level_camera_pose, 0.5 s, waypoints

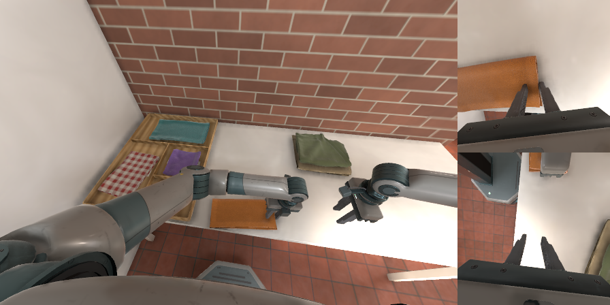R 422 637 223, 0 100 0, 14 0 99, 39. L 197 762 262, -10 99 1, 99 10 -3, 33. Base. Head 8 50. Camera 1577, 0 77 64, 100 0 0
R605659306500600500514500599039 L549691315490599501599510497033 B500500500 E500500

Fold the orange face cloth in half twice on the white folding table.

R606659306 L548692315488599501599512498024
